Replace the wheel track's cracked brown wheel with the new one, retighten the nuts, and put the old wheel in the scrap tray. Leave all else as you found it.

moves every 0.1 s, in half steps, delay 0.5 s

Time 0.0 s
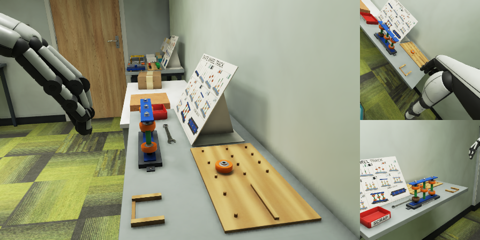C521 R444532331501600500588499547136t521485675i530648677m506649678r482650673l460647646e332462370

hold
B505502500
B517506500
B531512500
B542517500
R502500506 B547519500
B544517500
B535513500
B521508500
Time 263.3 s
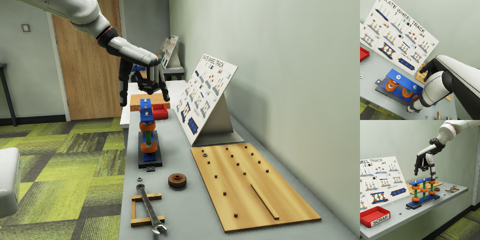C521 R472553443506600501599494514091t522491677i524643678m508563616r486557594l469555585e347462389

hold
hold
hold
hold
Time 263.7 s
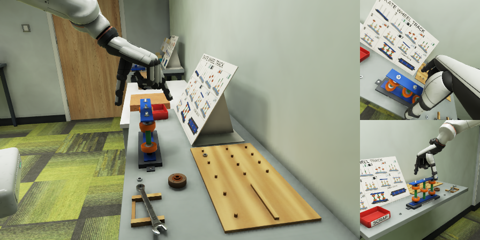C521 R472553443506600501599494514098t522484675i522646677m509562606r486557594l469555585e347462389

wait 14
R497488510500504500500t500509502i500497501
R494478525500510500500t499514502i499492502
R489488541500516500500t499516501i499489501
R487504551498520501500t500511500i500489501
R486510557499522498500t500510500i500489500
R484512558499522498500t500512500i500489500
R484512561500522500500t500512500i500490500
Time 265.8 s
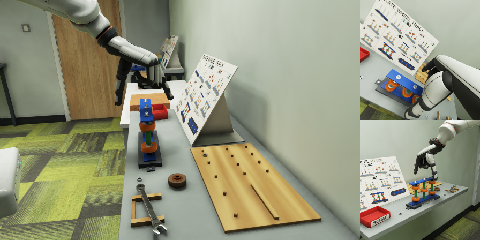C521 R472552444505600501599494513097t522486676i522648677m509562606r486557594l469555585e347462389

R486512560501522502500t500510500i500490500
R486510557501522502500t500508498i500489500
R485510555500522500500t500508493i500490497
R484512558500522500500t500509485i500489488
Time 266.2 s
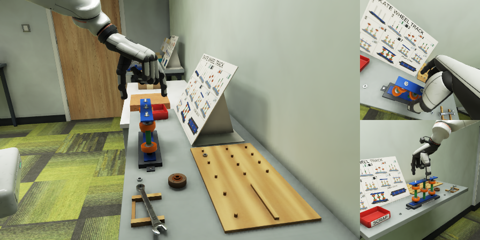C521 R469551455506600500600494498071t521504677i521632678m509562605r486557594l469555585e352462392

R484514558498520501500t501507486i502488479
R486518557500520503500i502490483
R488522553501520502500t502506492i502490492
R487532545500518500500t502511494i502490499
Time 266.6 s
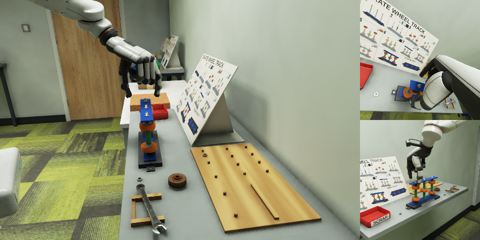C521 R465554469506600499597494478047t521520676i521616678m509562605r486557594l469555585e361463402

R488540540500516500500t501511496i501494500
R490548533501512502500i500494500
R494554522501508502500t500504499
R496556511502504499500
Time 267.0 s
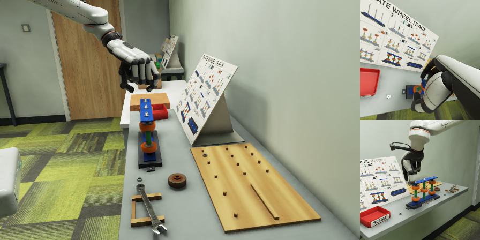C521 R462557481505600498593494464031t522529661i523601658m509562605r486557594l469555585e367465411

R495558504502502499500i500499499
R497558500t500499500
R500558497t501500500i500497499m500500499r500500499l501500499
R499556496t500501500i500499500m500501500r499500500l501500500
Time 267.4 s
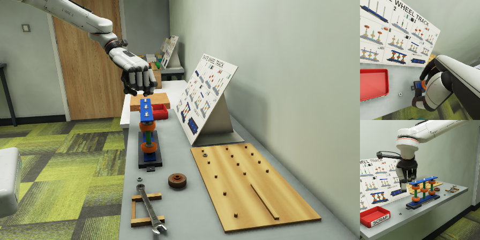C521 R460566491505600497588495452015t524540655i525592657m509561605r486557594l469555585e372470422

R499550496t500502499i500498499r500500499l500500499
R499528498t500502500i500501500r500500501l500500501
Rm500500501
Rl501500500
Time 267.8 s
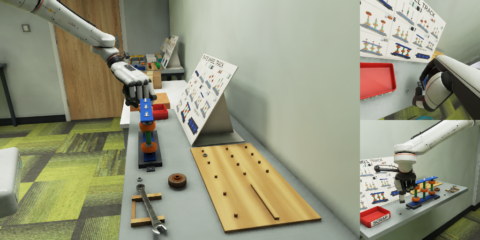C521 R459581493505600497587494450012t524542654i525589657m509561605r486557594l469555585e376473429

hold
hold
hold
R500502497
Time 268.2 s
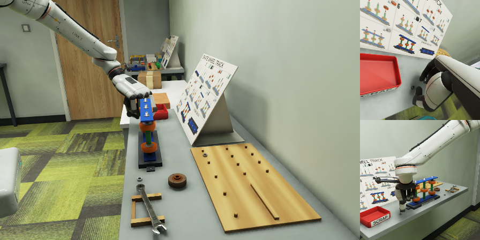C521 R459590493505600497587495450010t524544654i525589656m509562605r486557594l470555585e378475431

R500506497
hold
hold
hold
hold
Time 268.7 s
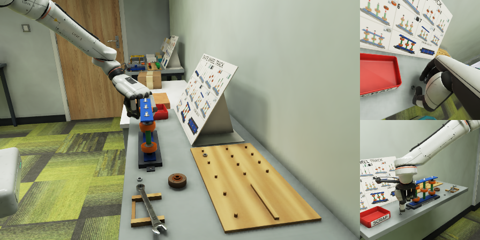C521 R459590493505600497587495450010t524544654i525589656m509562606r486557594l470555585e377475431

hold
R497516502
R496530508
R497532505
R500520500
R499510496
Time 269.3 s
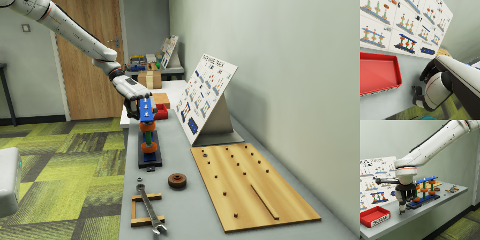C521 R460591493505600497587495450010t524544654i525589656m509562606r486557594l470555585e378475432

hold
hold
R499496498
hold
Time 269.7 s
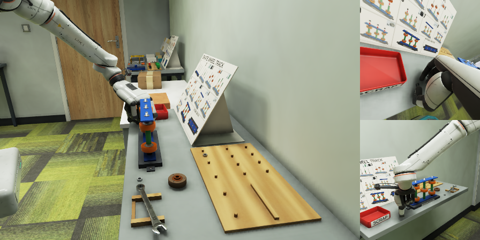C521 R459597494505600497587494450010t524544654i525589656m509562606r486557594l470555585e379478435

hold
Rt500505500i500495500
hold
Ri501495500
Rt500502500i501495500
Rt500502500i501495500
Rt500503500i500495500
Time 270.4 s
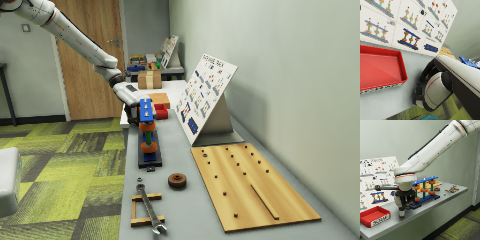C521 R459598494505600497587495450010t524544654i525589656m509562606r486557594l470555585e379478435

Rt500503500i500495500
Rt500504500i500495500
Rt500500499i500498499r500500499
Rt501502498i501497497m500500497r500501497l500501497
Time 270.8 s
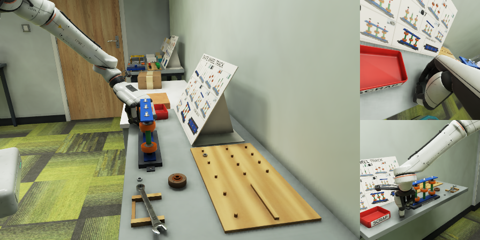C521 R459598494505600497587495450001t524549654i526582657m509562605r486557594l470555585e379478435

Rt501503498i501497497m500499495r500500496l501500496
Rt501505498i501496498r500500496l501500496
Rm500500495r500500496l501501496
Ri500496499m500500495r500500496l500501496
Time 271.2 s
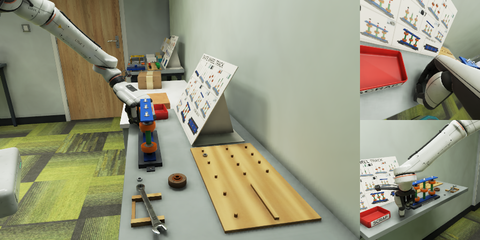C521 R459597494505600497587495450000t524551655i526579658m509562605r486557594l470555585e379478435

Rt500504499m500500496r500501496l500501497
R500494497m500500496r500501496l500501497
R500488497
R499480498t501505498m500501497r499501497l500501498
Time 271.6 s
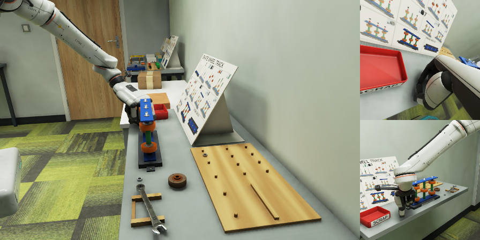C521 R459598494505600497587495450000t525551654i526578656m509561601r486557590l470556581e379478435

R499478498
R499470498m500502498r499502498
R500458497
R500440497500498500500
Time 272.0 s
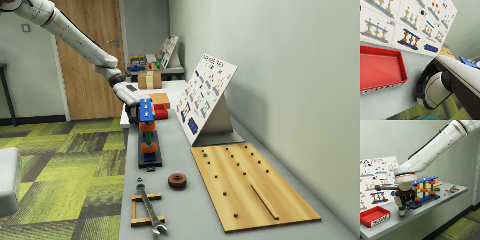C521 R459597494505600497587495450000t524551655i526578657m509561595r486558585l470557576e379478435

R501422494500496500500
R505408486500486500500
R509410473500472503500
R512424460501460502500
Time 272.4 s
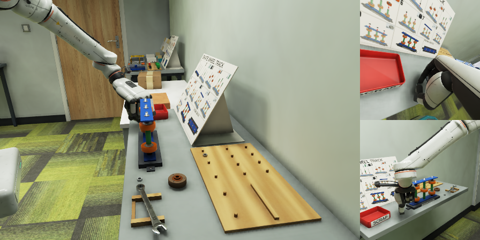C521 R459593494505600497587495450000t524551655i526578657m509563592r486559582l469558574e378476433

R515444450501450502500
R517458441500444500500
R521462433502442499500
R522460427503448500500
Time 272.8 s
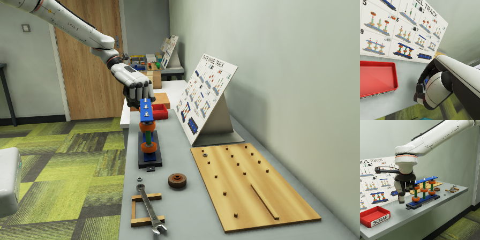C521 R460577493505600498589494455000t524551655i526578657m509564591r485560582l469558574e374471425

R525458422503460500500
R525462427502472499500
R520472438502482499500
R512488457500490500500
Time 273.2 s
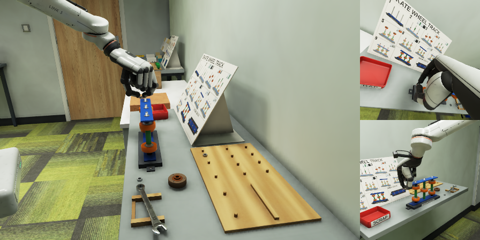C521 R463563483505600499599495490000t524551655i526578657m509564591r485560582l469558574e365464407

R507514477500496500500
R504524489
hold
hold
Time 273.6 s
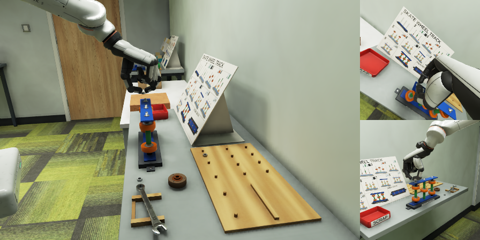C521 R469554466505600501597495525000t524551655i526578657m509564591r485560582l469558574e354462393

hold
R499500498
hold
R499500498500498500500
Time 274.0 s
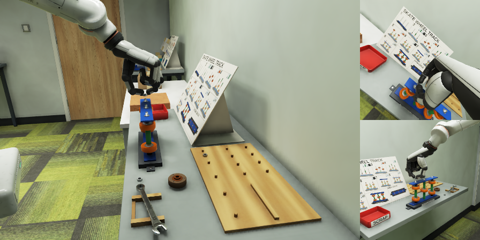C521 R471556461505600502596495528000t524551655i526578657m509564591r485560582l469558574e354462393

hold
hold
hold
R497500500
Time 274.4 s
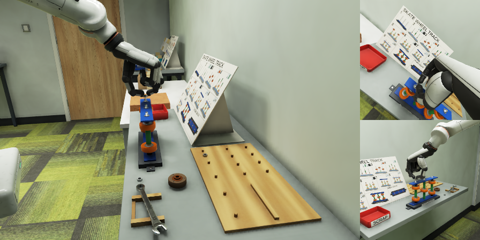C521 R471557461505600502596495527000t524551655i526578657m509564591r485560582l469558574e354462393

R497504500
R499504498
R499504498
R499504498
R499506498
R499506498500504500500
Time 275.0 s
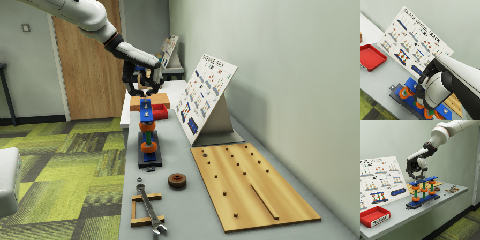C521 R470557461505600502596495528000t524551655i526578657m509564591r485560582l469558574e354462393

R499502498498520501500
R497500500498538501500
R497500500500546500500
R497500500499550498500
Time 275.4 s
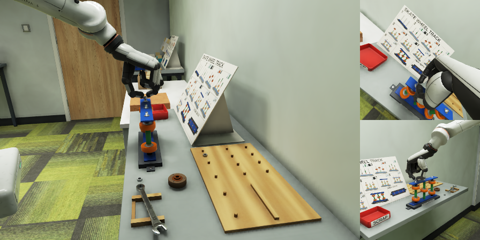C521 R470558461505600502596495528000t524551655i526578657m509564591r485560582l469558574e355462393

R499500498499552498500
R499500498497552500500
R498500501497550500500
R498500501497548500500
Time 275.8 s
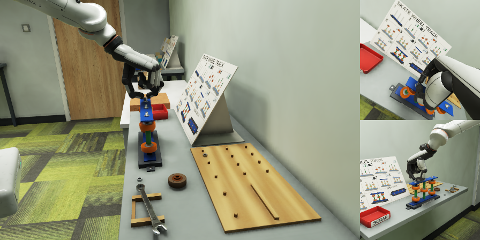C521 R470559461504600501599495513000t524552655i526579657m509564591r485560582l469558574e356462394

R500498500498534501500
hold
hold
Rt501504498i501497498
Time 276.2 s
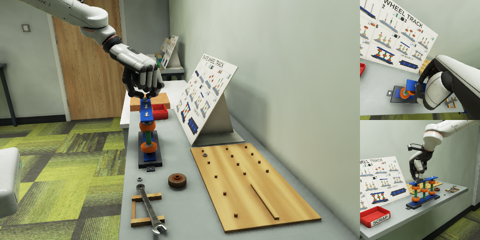C521 R470559461505600500597495475000t524551655i526578657m509564591r485560582l469558574e361463399

Rt500501499i500499499
Rt500499500i500501500
hold
Rt500498500i499502500
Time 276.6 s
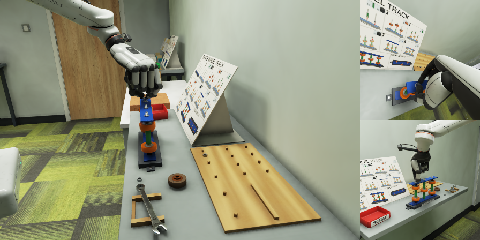C521 R469559461505600498588495452000t524551655i526578657m509564591r485560582l469558574e365464405

Rt500497500i499503500
Rt500495500i499507500m500500503r500499502l500499502
Rt500494500i499509500m500499507l500500504
Rt500497500m500500506r500498509l500500505
Rm499499509l500500504
Rt501500500i500500499m500498506r500499506l501497505
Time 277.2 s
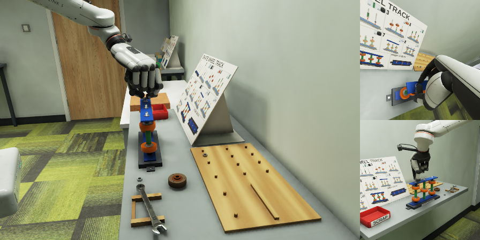C521 R470559461504600497588495452000t524550655i526579657m509564591r485560582l469558574e366464405

Rm500499505r500500503l501498504
Rm500500503r500500503l501498503
R499498498l501500502
R499494498
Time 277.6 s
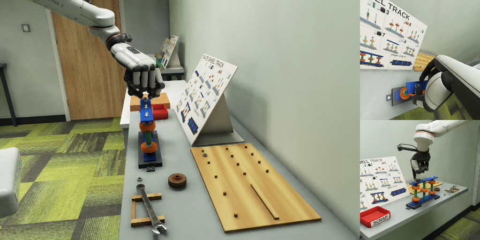C521 R470559461504600498588495452011t524544655i525589657m509563598r486557588l469558579e366464405

R499480498
R500464497
R500462487500496500500
R501472472500490500500
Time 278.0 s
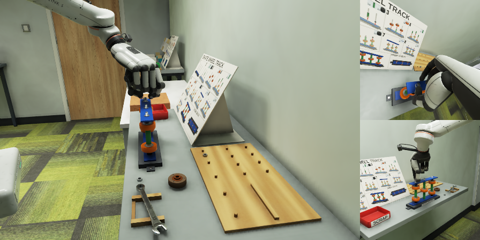C521 R470559461504600497588495452010t525544655i525589656m509561605r486557593l469555584e366464405

R502488450500478500500
R502502428500468500500
R504510405503460500500
R505512392503456500500
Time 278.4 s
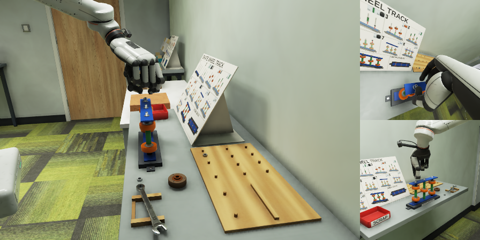C521 R470554461504600498588495453010t525544655i525589656m509561605r486557594l470556584e365464404

R502512402502460499500
R501510423502468499500
R501508433502472499500
R503506436500474497500
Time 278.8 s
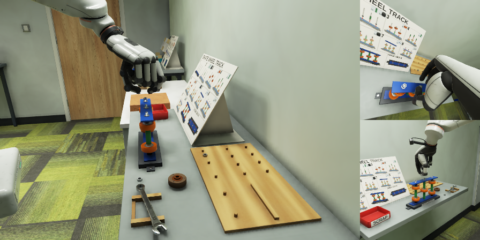C521 R470553449504600498595495471010t525544655i525589656m509561605r486557594l470556585e357462396

R503506442499478498500
R502506448500480500500
R503506449500478500500
R502506448500478500500
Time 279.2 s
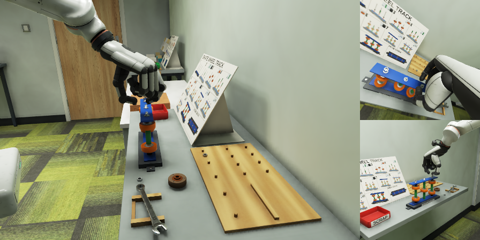C521 R471555429504600500600496500010t525544655i525589656m509561605r486557594l470556585e344462389

R502510448500478500500
R502518448500478500500
R504522446500478500500
R502524448500478500500
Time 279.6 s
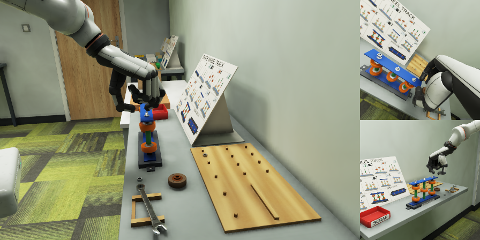C521 R472557417505600501598495517010t525544655i525589656m509561605r486557594l470556585e341463390

R502544450500478500500
R501576453500478500500
R501598466500484500500
R500600484
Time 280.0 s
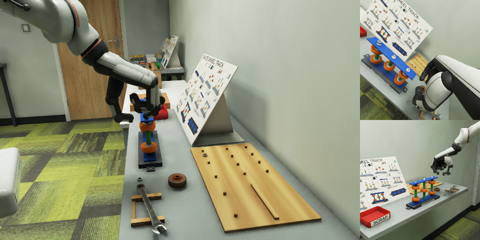C521 R473560404504600502593495536010t525544655i525589656m509561605r486557594l470556585e345462393

R496586495
R497566500
R497538500
R498516501
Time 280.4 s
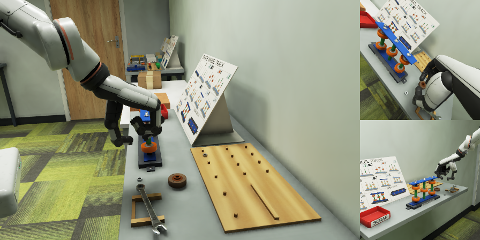C521 R474573395504600503587495549010t525544655i525589656m509561605r486557594l470556585e354462392

hold
hold
hold
hold
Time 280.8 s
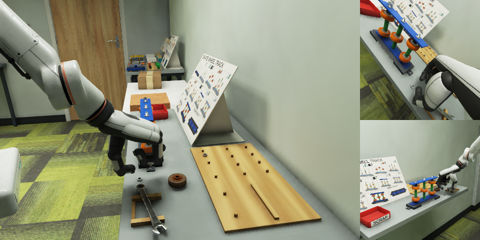C521 R474591394504600503586495550010t525544655i525589656m509561605r486557594l470556585e367463389

hold
hold
R500498503
hold
hold
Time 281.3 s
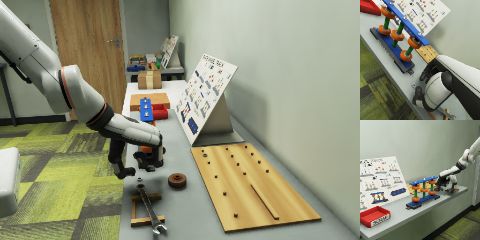C521 R474591394504600502587495550010t525544655i525589656m509561605r486557594l470556585e367463389

R498502501
R495516504500502500500
R493530508
R495530507500502500500
R497520502
R498510501
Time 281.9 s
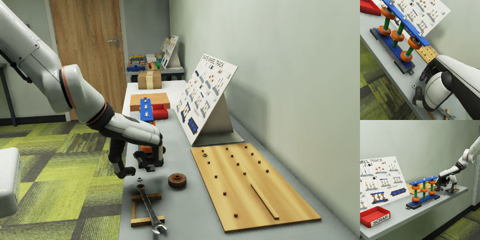C521 R474591394504600502587495550010t525544655i525589656m509561605r486557594l470556585e367463389

hold
hold
hold
Rt500505500i501495500
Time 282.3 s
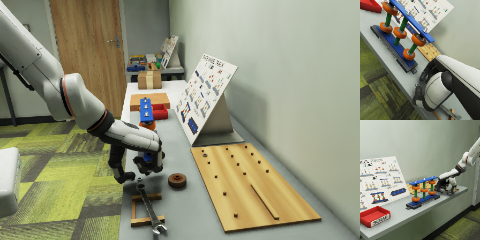C521 R473596395504600502587495549010t525544655i525589656m509561605r486557594l470556585e370464388

hold
Ri501495500
Rt500503500i500495500
Ri500495500
Rt500503500i500495500
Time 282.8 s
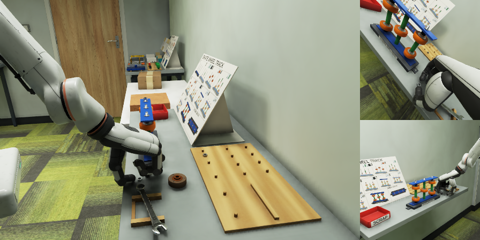C521 R473597395504600502587495549008t525545655i525588656m509561605r486557594l470556585e371464388

Rt500504500i501495500
Rt500504500i501495500
Rt500501499i500499499
Rt500503497i500497497m500500497r500500497l500500497
